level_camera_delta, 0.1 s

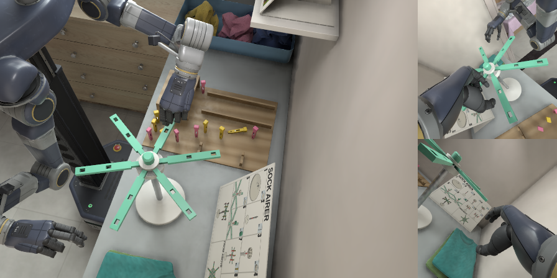R -331 845 188, 56 81 -17, 82 -57 0, 70, tips 15 4 125, 24 89 126, 6 89 125, -10 40 66, -21 39 60. L -84 731 510, -8 100 2, 35 1 94, 19, tips 15 -23 124, 15 -71 125, 6 -43 74, -10 -40 66, -21 -39 59. Base. Camera 1893, 3 86 51, 100 -3 0

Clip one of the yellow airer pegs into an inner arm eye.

R500500500500500500501t500500500i500500500m500500500r500500500l500500500 L515508527501483502495t501495499i501508499m500500499r500500499l500500499 B500500500
